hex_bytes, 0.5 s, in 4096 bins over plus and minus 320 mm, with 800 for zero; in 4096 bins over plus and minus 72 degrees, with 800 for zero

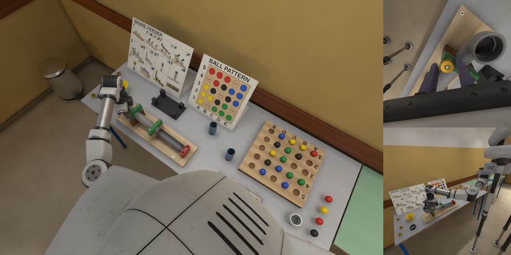R -319 870 526, -1 100 -1, -15 1 99, 36. Base. Camera 1770, -1 89 46, 100 1 0

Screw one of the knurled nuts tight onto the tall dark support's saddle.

8017FF7FE7FC7F92A8AD5800800800
